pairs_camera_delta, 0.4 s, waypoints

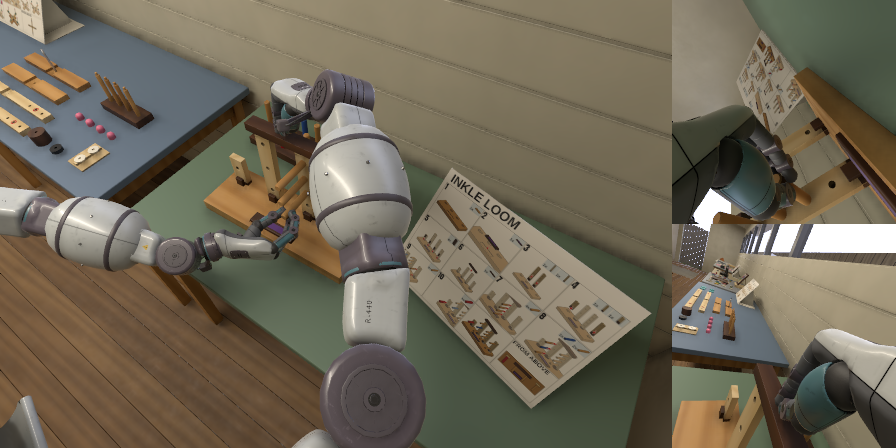R -117 -207 838, -27 40 88, -42 -87 27, 0, tips 18 58 150, 26 67 156, 9 56 79. L -122 -18 914, 54 -68 49, -84 -43 33, 4, tips 21 -45 153, 33 -64 153, 9 -74 154. Base. Camera 1637, -3 -59 -81

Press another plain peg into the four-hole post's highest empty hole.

R: position x=+1 y=+7 z=+21 rotation rx=-0.4 ry=+0.5 rz=-0.6 thumb thumb_x=+7 thumb_y=+20 thumb_z=-9 index index_x=+5 index_y=-31 index_z=-14 middle middle_x=+0 middle_y=+0 middle_z=+0 | L: position x=+4 y=-5 z=+9 rotation rx=+0.0 ry=+0.1 rz=+0.3 grip=-4 thumb thumb_x=-2 thumb_y=-11 thumb_z=-4 index index_x=+0 index_y=+0 index_z=+0 middle middle_x=-1 middle_y=+10 middle_z=-4 | base forward=+0 left=+0 turn_left=+0.0
